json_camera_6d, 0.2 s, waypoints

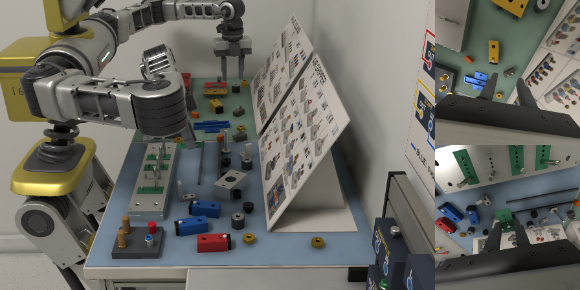R -63 -11 1217, 32 84 44, -2 -46 89, 27. L 48 -218 1614, 2 89 46, 98 -10 15, 41. Base. Camera 676, -3 -89 -46
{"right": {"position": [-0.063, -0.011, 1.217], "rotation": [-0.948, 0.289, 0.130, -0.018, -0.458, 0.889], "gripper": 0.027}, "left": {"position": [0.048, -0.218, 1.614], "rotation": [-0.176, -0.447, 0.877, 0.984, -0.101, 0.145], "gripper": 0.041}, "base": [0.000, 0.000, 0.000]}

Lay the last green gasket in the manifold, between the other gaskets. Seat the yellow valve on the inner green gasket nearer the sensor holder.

{"right": {"position": [-0.063, -0.011, 1.217], "rotation": [-0.949, 0.289, 0.130, -0.018, -0.458, 0.889], "gripper": 0.014}, "left": {"position": [0.062, -0.233, 1.641], "rotation": [-0.314, -0.431, 0.846, 0.949, -0.165, 0.268], "gripper": 0.041}, "base": [0.000, 0.000, 0.000]}
